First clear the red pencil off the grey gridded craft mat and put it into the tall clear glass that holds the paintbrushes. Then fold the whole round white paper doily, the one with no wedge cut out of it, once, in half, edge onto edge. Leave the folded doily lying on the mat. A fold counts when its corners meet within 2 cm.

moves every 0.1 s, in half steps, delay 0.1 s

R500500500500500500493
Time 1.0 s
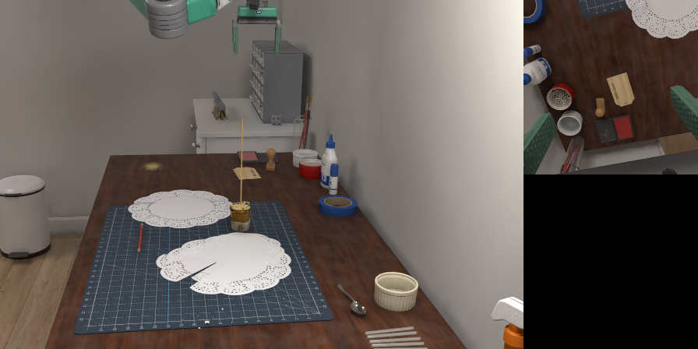C519 R499560701500600500401500486110e443529641

R492510491502490501500e483490486
R479528474506472502490e456474467
R462544456510456503500e430458452
R454554447513446504491e414468453
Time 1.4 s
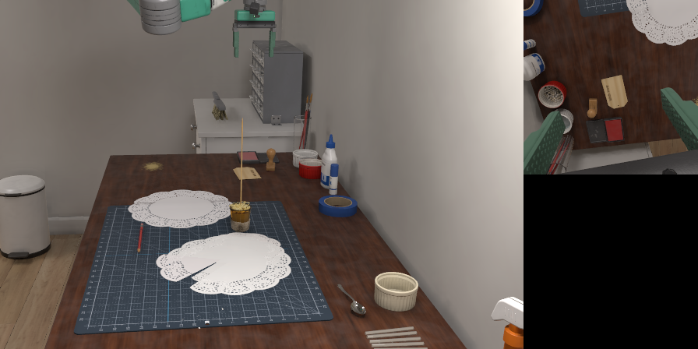C519 R496564698499600502404500473093e439527638

R449560443513440506500e414492466
R449560443513440506490e420514480
R451558444512440508500e431514486
R450560441510440509490
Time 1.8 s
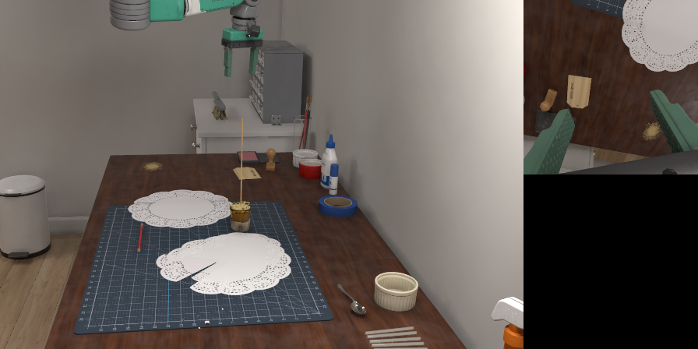C519 R486576687492599510423500436074e422524631

R451560444507440511500
R451560444506440513490
R452560442506438513500
R452558442504440512491e477490494
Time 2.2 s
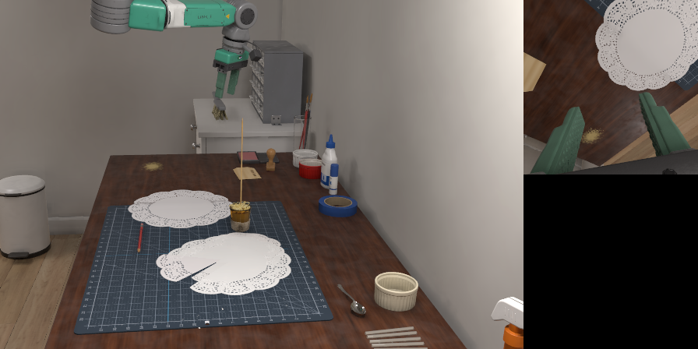C519 R476589675480598510457500410054e412526629

R449560443502440513500e485486495
R450560441502438513495e490488497
R451558444500438513500e495486496
R453558445498440514500
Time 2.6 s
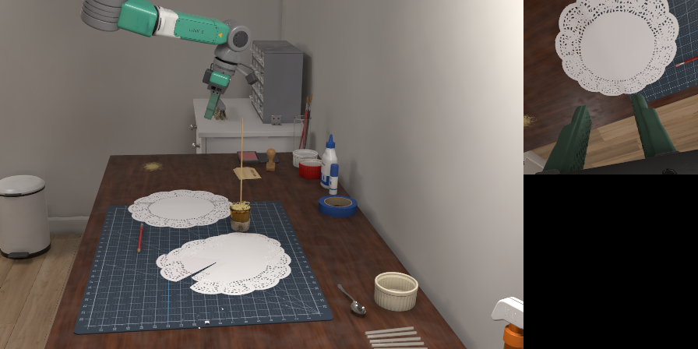C519 R466601663469595501499501400040e407524628

R451560444496440513500
R452560442496440513500
R449558443494440513500
R452558442492438510500e501484496
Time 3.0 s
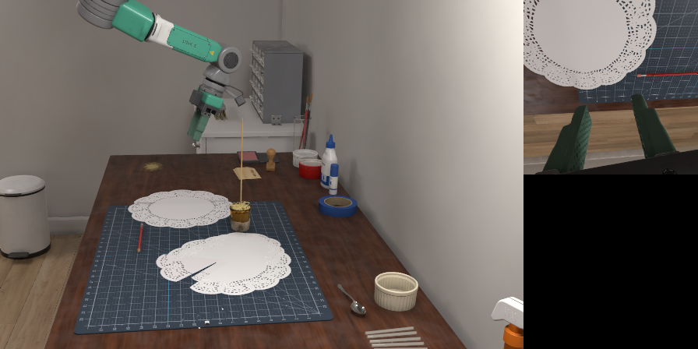C519 R455614651463592484541500409040e407522628

R451560444492438510500
R452560442491438510500
R451558444489440509500e467520504
R449558443489440507500e437544511
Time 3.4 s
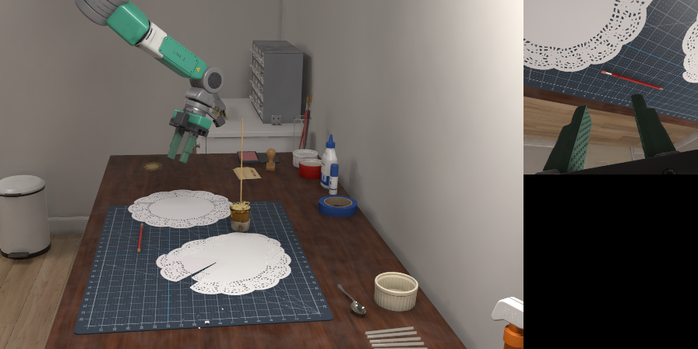C519 R446626639469587463576500436040e407520627

R449560445487440506500e419552516
R451560444486440504500e413546520
R451562444487438502500e390552533
R451562444487440500500e350574565
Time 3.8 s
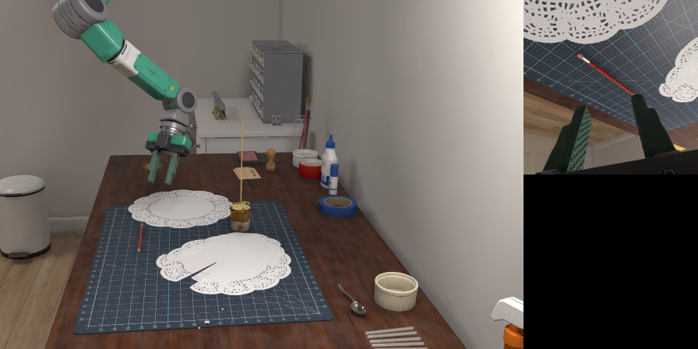C519 R435639627484582445596500473040e392529630

R455566452487446500500e340590595
R461572460488454498500e367590610
R475574473490468497500e416582603
R487570487495484496500e459576586
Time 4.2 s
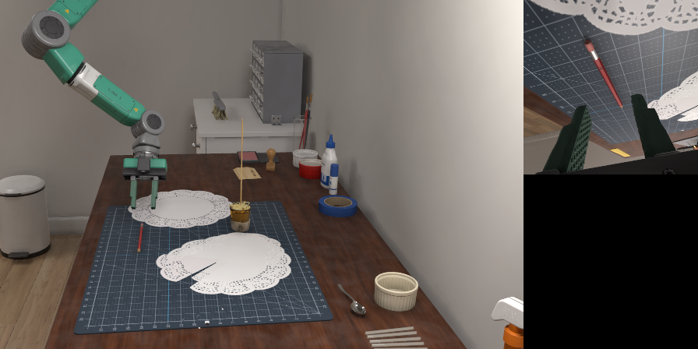C519 R427653617505578437600501509040e364545646

R499550497e485556558
Re494528530
R501504498
hold
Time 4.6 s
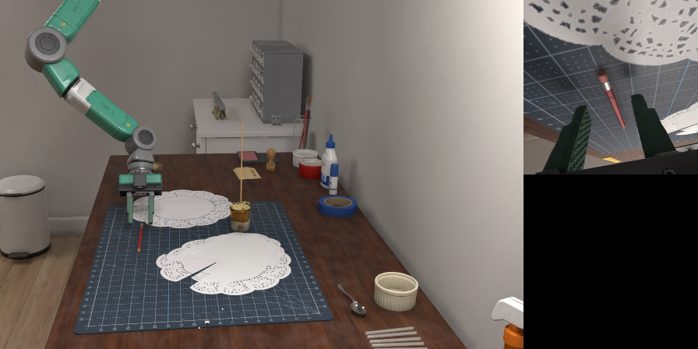C519 R426662617509577437599500514040e359556658

hold
R501506498
R501514498500500500500
R503518499
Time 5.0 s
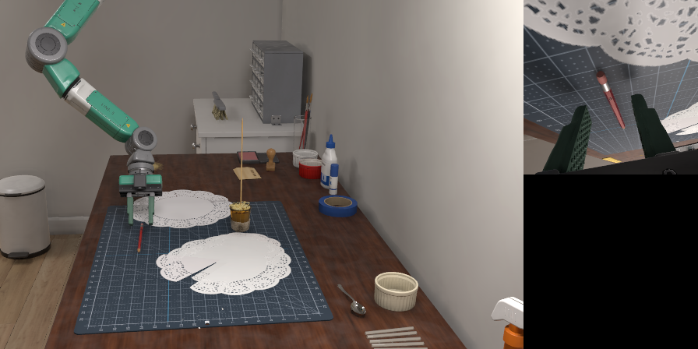C519 R426662616509577437599500513040e359556658

R503516499
R500510500
hold
hold
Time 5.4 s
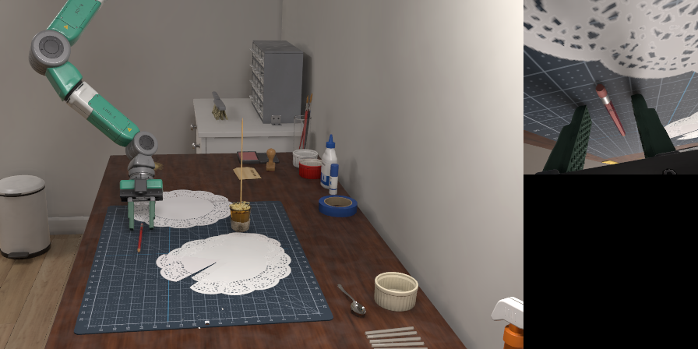C519 R426665616509577436599500514040e361558659

R500502500500500500460
hold
hold
hold
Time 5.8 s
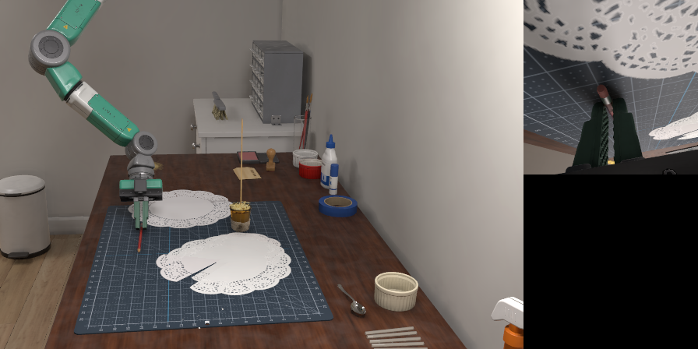C519 R426665616509577436599500514007e361558659

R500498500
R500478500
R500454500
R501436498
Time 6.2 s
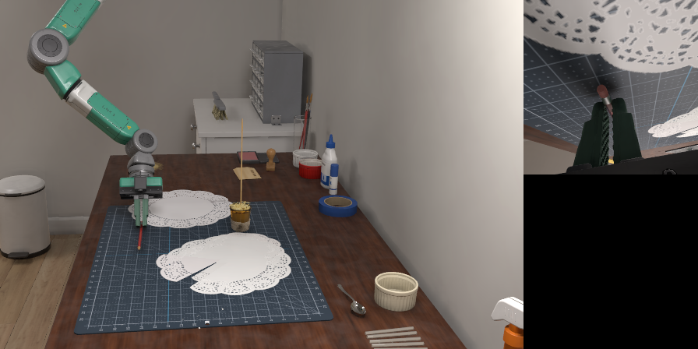C519 R426662616509577437599500514006e360557658

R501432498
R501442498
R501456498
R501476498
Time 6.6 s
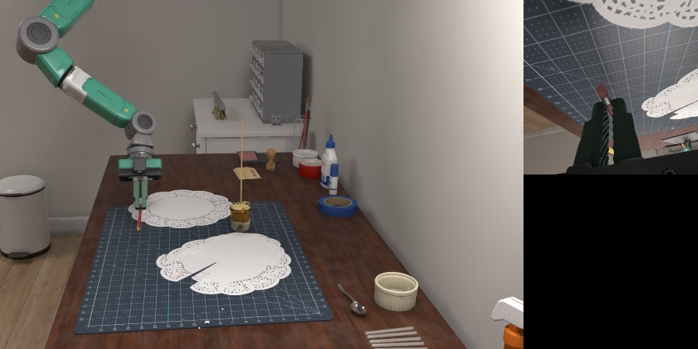C519 R426650616509577437599500514006e355549655

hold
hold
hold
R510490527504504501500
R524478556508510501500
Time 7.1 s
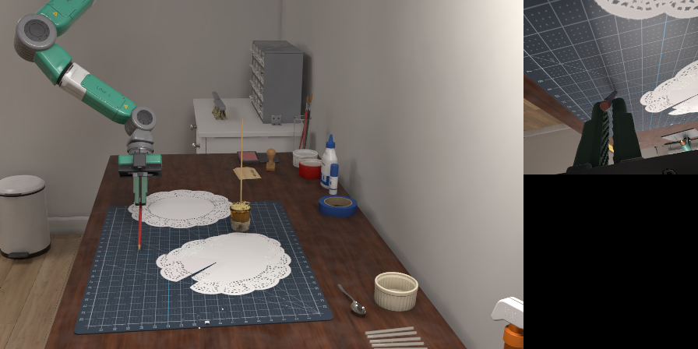C519 R426648616509577436599500514006e354548654

R536466581513518500500
R542460596516522501500e517536518
R548458604516522501500e524546523
R547458606516522501500e531550527
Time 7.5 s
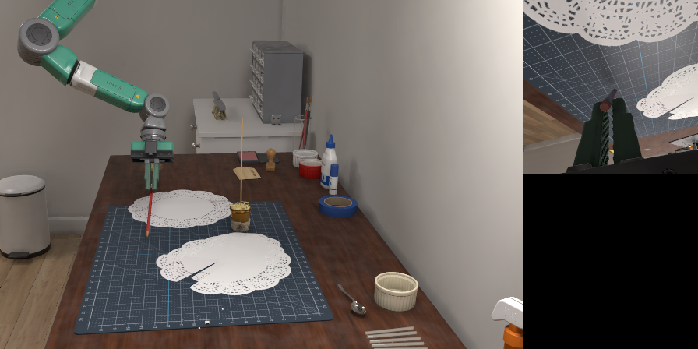C519 R433641631502582442600499503006e356551656

R547456606517524499500e539554530
R549456609517524499500e544558533
R547458606517524499500e550560540
R549456607518524497500e554560547
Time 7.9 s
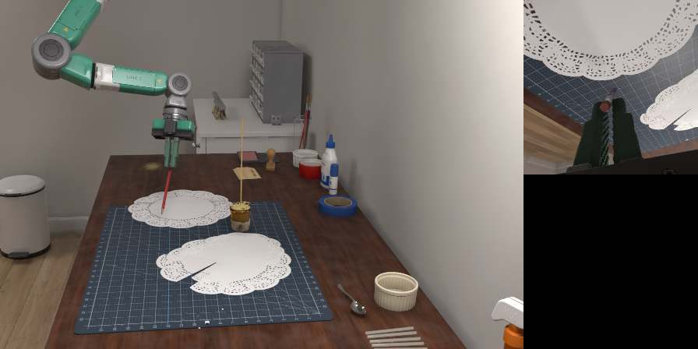C519 R442632653494588453599499487006e363562662

R547456606518524497500e558560553
R547458606516522497500e566552543
R541462593514520496500e568530512
R535468579512518496500e578494454
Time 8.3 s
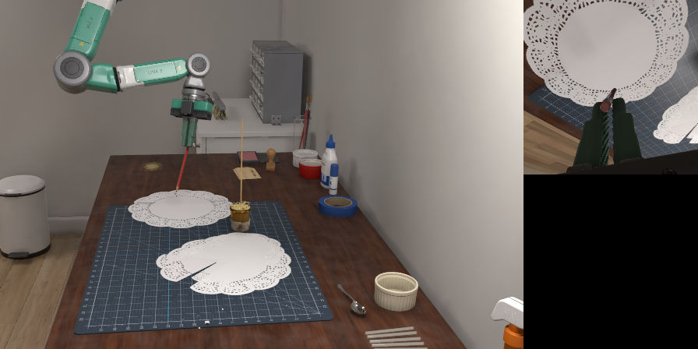C519 R451623675490593465596500471006e374573672

R531470571511516497500e596466414
R538466582512518496500e617458414
R548460598517522493500e626466442
R551458607517524493500e621480477
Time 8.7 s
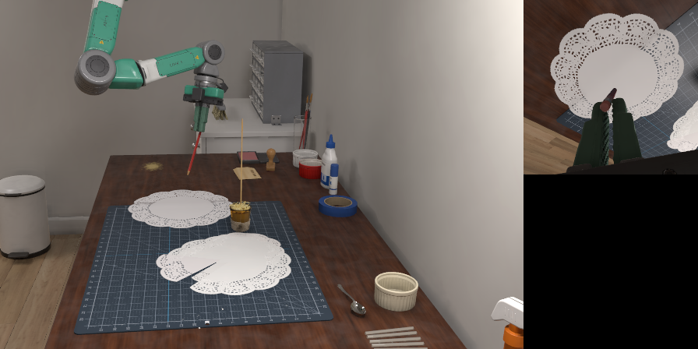C519 R458616691489596474591499459006e393569659

R551458607518524491500e613490501
R551460607516522490500e601498520
R554460606516522490500e595502531
R556462607516524489500e596494534
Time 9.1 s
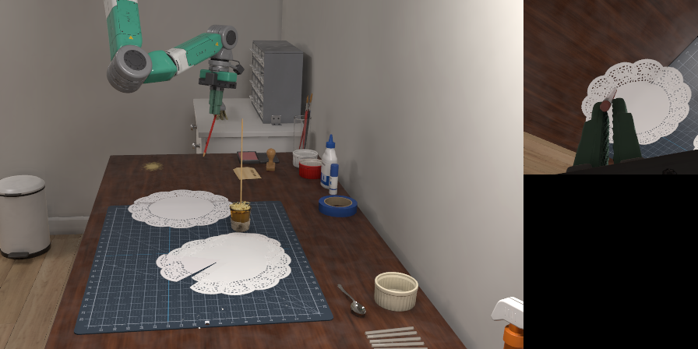C519 R468608713491599486584499445006e417567658

R557464607516524489500e602482529
R560464606514524488500e607468527
R562464605515524486500e609454527
R564466605515524486500e608444529
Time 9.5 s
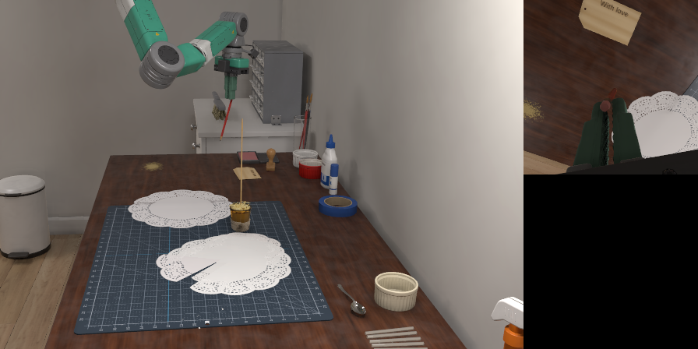C519 R480600734497600497573500432006e438564665

R565468603515524486500e602442536
R571470605514524483500e586458553
R572472601514524483500e564480567
R577478599512524483500e553490576
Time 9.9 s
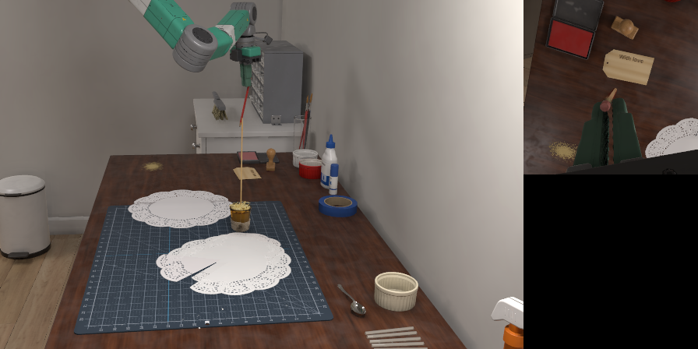C519 R493593756507600505561499421006e459553674

R582482596512526483500e550488579
R585484593510524482500
R586486589510524482500
R587488587508524482500
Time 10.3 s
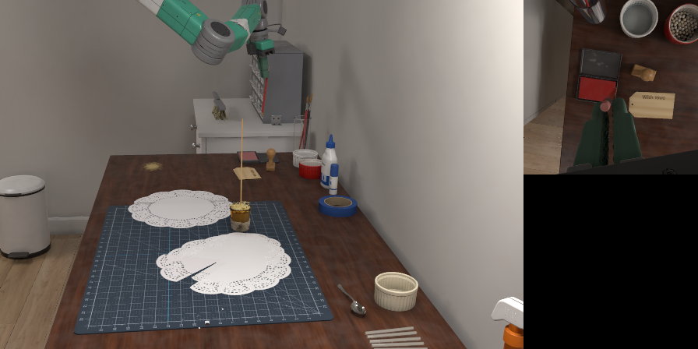C519 R508589775518598509546500411006e469550690

R585492582508522482500
R583500569507516485500
R577512553506510489500
R572520538
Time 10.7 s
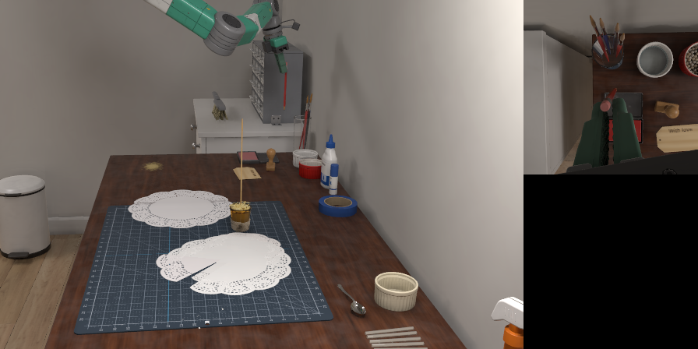C519 R525588792530595510533500406006e475546706

R558524521501502496500
R537516510
hold
hold
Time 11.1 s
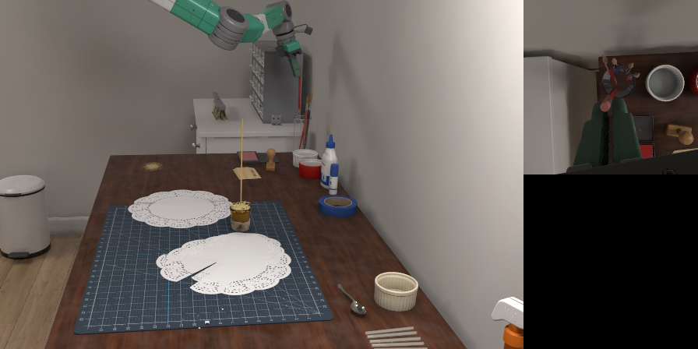C519 R536592798532594510531500405006e477544715

hold
hold
R503536499
R502570501
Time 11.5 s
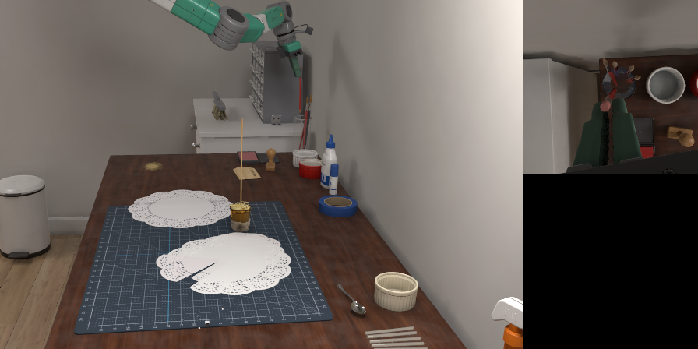C519 R537593798533594511531500405006e477544715

R498594499
R500596500
R498598499
R499594502e482522517
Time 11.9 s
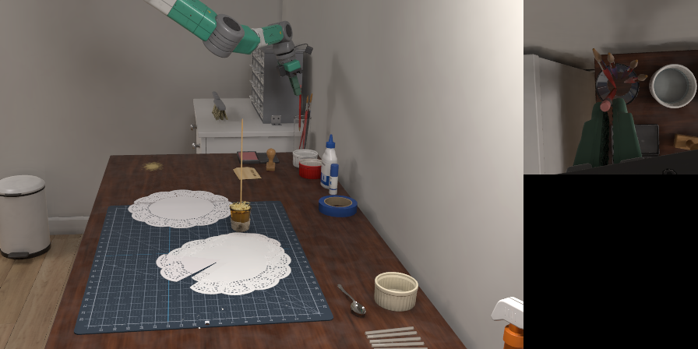C519 R537612797532594510531500405006e474550717

R500572500
R501550498
R498532499
R500524500
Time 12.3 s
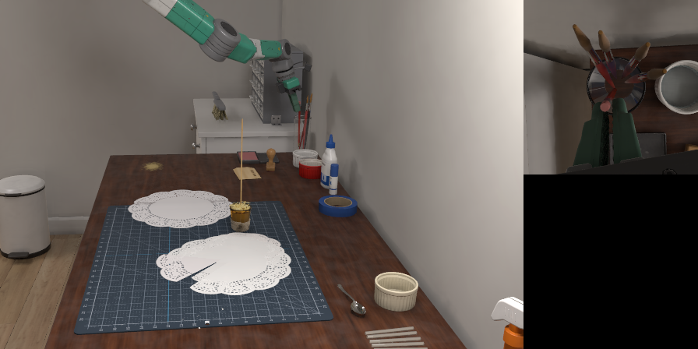C519 R537625797532594511531500405006e471553720

hold
R500504500500500500511
hold
hold
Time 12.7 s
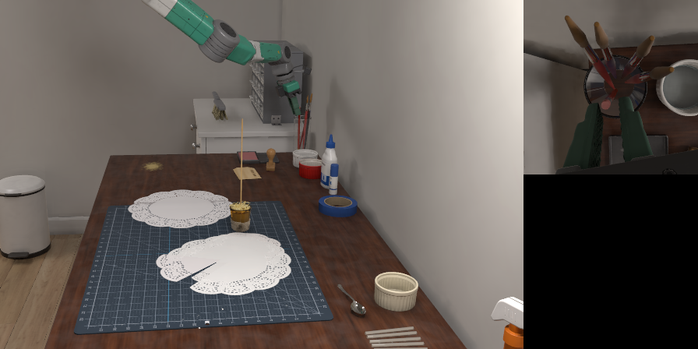C519 R537627798533594511531500405017e470554721

hold
hold
hold
hold
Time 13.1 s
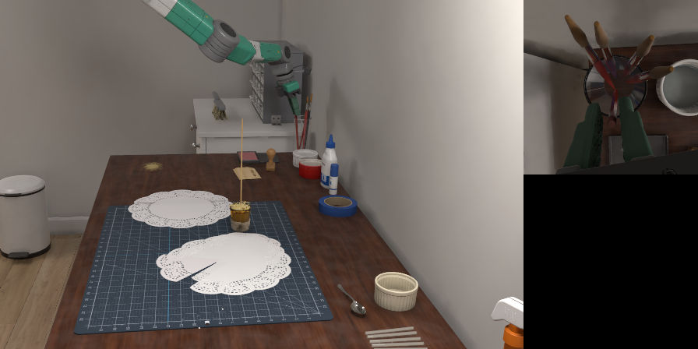C519 R537627798533594511531500405017e470554721

hold
R489464496
R476428490500502500500
R462412469501506503500e502500437
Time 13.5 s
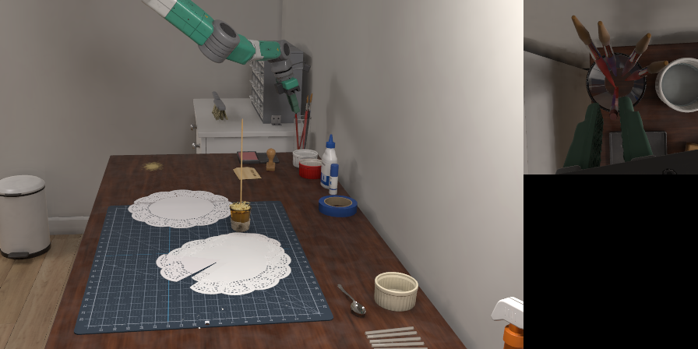C519 R535623797533594511531500405017e470554720

R450418448503512505496e491508424
R440448419506518508500e470528412
R436478401508524509497e446544407
R433496390510528509500e429550409
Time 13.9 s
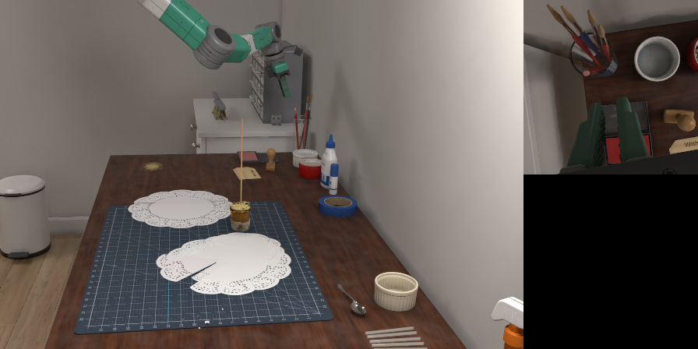C519 R525609785531595511521504402010e467557704

R433500390510530509500e416550416
R433502390510530509500e405548423
R434502388510530509500e395546428
R434500388510530509500e391538435
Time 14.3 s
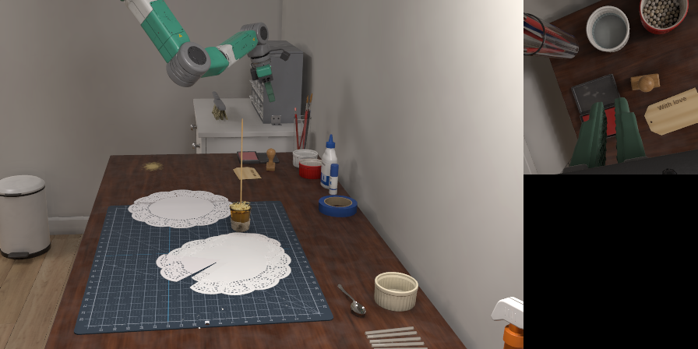C519 R511608762528595512501512401010e450567686

R434500388512530508496e384530437
R433500390512530508500e382518436
R433500390511530506495e384504437
R432500387511532506500e381490434
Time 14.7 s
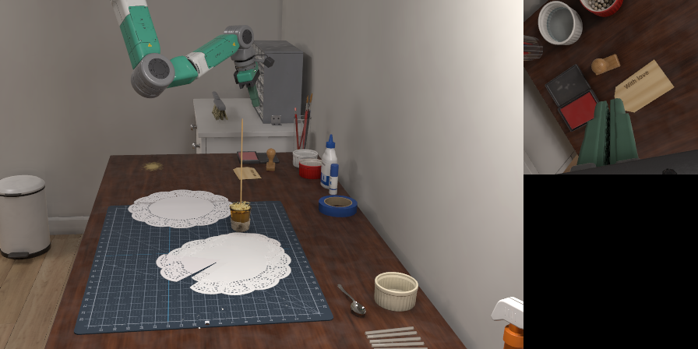C519 R498608739526595515479521404000e427574672

R432502387513532506500e379476433
R433502390513530504500
R433500390514530502500
R431500389514530502500
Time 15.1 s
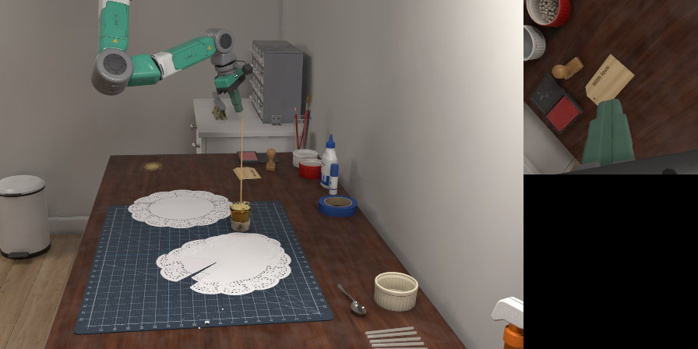C519 R485608716528594518459528413000e402569659

R433500390514530502500
R433500390515532501500
R435500390513532500500
R434500392513530498500
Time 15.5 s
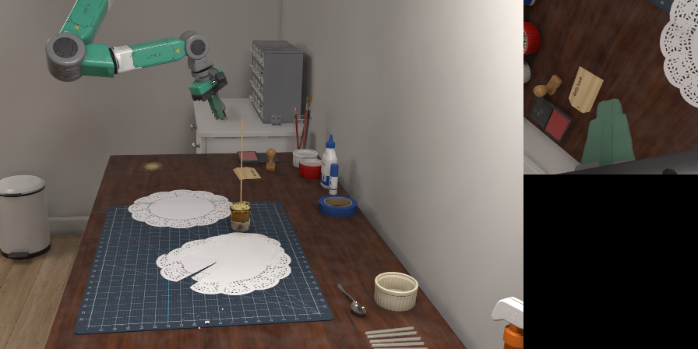C519 R471608694532593521441536428000e374559653

R435500390513530498500
R433500390512532496500
R435500390512532496500
R436500395512530496500
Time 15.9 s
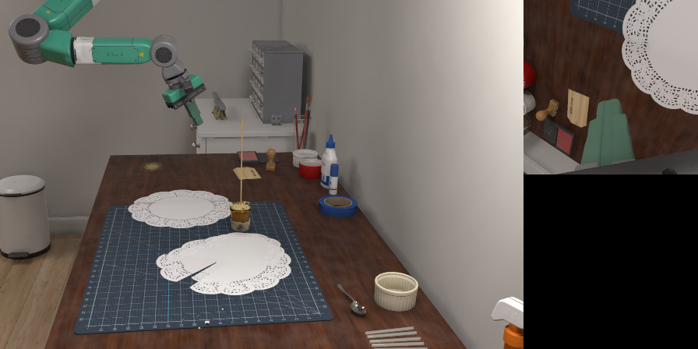C519 R458608671538590521428544446000e351549658

R441500397510530495500
R454500422508524494500
R469500448506516496500
R485500474
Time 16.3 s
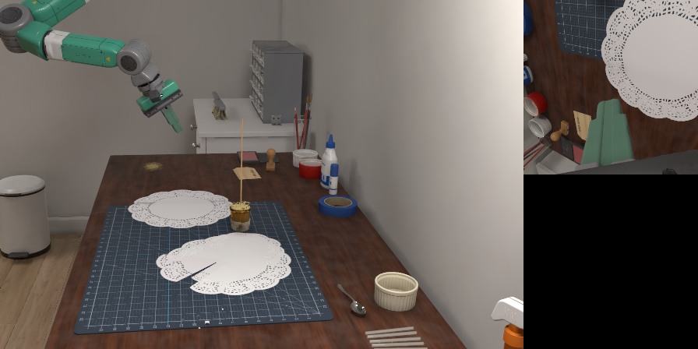C519 R447608653546587520421550464000e339543665

R495500490500502500500
hold
hold
R502502501
R502510501e501506496
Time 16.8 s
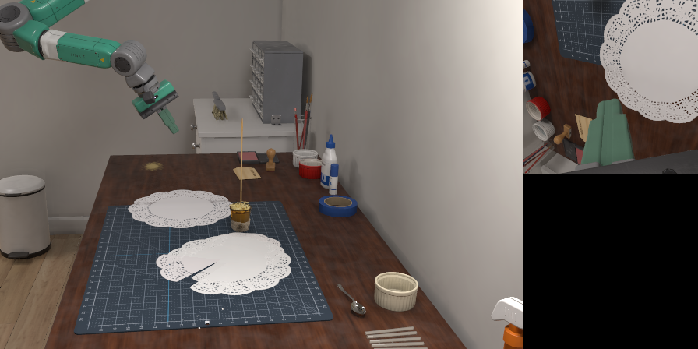C519 R445608650546586520421550466000e338542666

R500520500e499518496
R499532502e499530497
R499540502e500540500
R500548500e502546501
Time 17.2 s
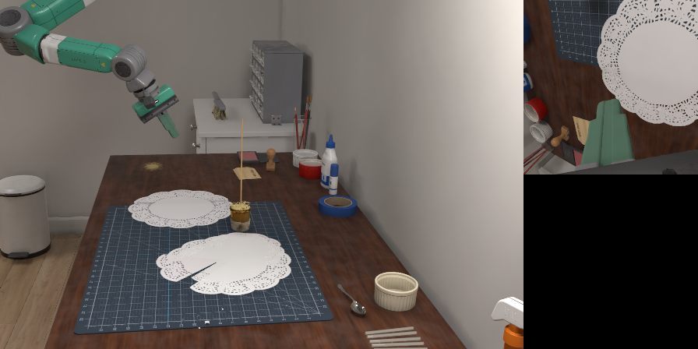C519 R446612650546587520420550466000e338545666

R500554500e502550501
R500554500e502550501
R500550500e502548501
R500546500e502546501
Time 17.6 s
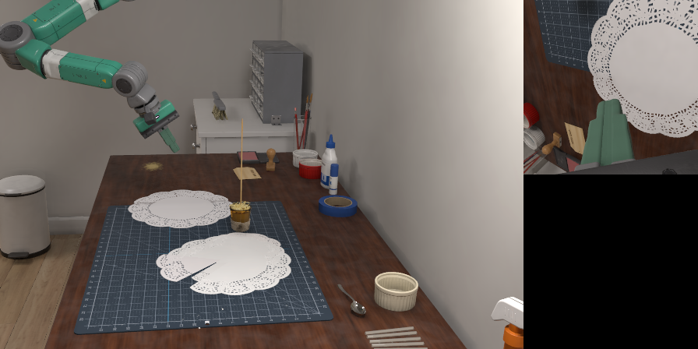C519 R446622651546587520421550466000e338555666

R500542500e500542500
R500542500e500542500
R500542500e500542500
R500540500e500542500
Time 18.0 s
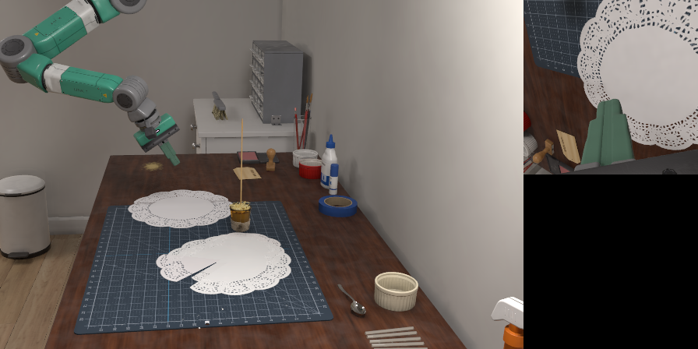C519 R446631650546587520421550466000e338564666

R500542500e500542500
R500542500e500542500
R500542500e500542500
R500542500e500544500
